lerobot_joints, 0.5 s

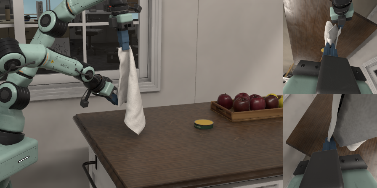R joints -36 50 23 86 -26 17 -11, 340 356 143, 17 75 -64, 97 -22 0, 3. L joints 6 13 11 50 -27 106 -131, 389 342 364, 11 5 -99, -83 55 -7, 5. Torso joints 340. Camera 1193 -1157 617, -43 87 -25, 90 44 1
{"right_j1.pos": -36.4, "right_j2.pos": 49.6, "right_j3.pos": 23.2, "right_j4.pos": 86.3, "right_j5.pos": -26.5, "right_j6.pos": 16.9, "right_j7.pos": -10.8, "right_grip.pos": 3, "left_j1.pos": 6.3, "left_j2.pos": 13.0, "left_j3.pos": 11.0, "left_j4.pos": 49.6, "left_j5.pos": -27.1, "left_j6.pos": 106.2, "left_j7.pos": -131.0, "left_grip.pos": 5, "t1.pos": 339.7}

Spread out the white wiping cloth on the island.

{"right_j1.pos": -39.2, "right_j2.pos": 48.2, "right_j3.pos": 22.1, "right_j4.pos": 84.1, "right_j5.pos": -25.6, "right_j6.pos": 21.5, "right_j7.pos": -8.7, "right_grip.pos": 0, "left_j1.pos": 7.8, "left_j2.pos": 10.9, "left_j3.pos": 8.5, "left_j4.pos": 51.7, "left_j5.pos": -25.8, "left_j6.pos": 103.0, "left_j7.pos": -117.0, "left_grip.pos": 0, "t1.pos": 339.7}
